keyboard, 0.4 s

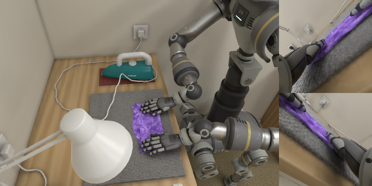R 92 754 644, -32 95 -2, -94 -32 -8, 22, tips 46 88 62, 22 118 85, 4 127 88, -15 122 82, -33 103 72. L 92 756 468, -32 95 -3, 94 32 8, 25, tips 47 -87 63, 22 -121 81, 4 -129 86, -15 -122 81, -34 -103 71. Camera 1633, 1 69 73, 100 -1 0

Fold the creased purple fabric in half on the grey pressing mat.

R> f2 index 1 1 -1 middle 0 1 -2 L> d1 f3
